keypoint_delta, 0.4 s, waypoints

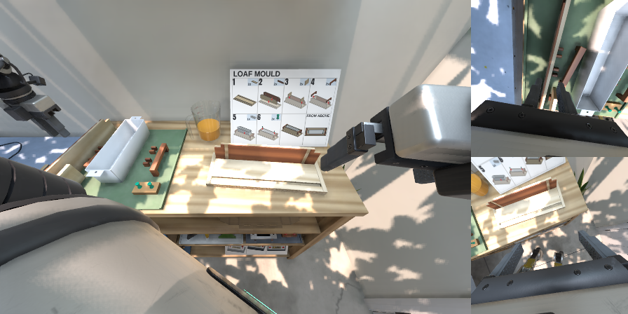R 187 165 129, 7 91 40, 99 0 -17, 110. L -583 331 406, 0 100 1, 100 0 -7, 30. Base. Head 30 48. Camera 483, 0 74 67, 100 0 0

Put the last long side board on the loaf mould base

R500500500 L499590502499499500499499500 B500500500
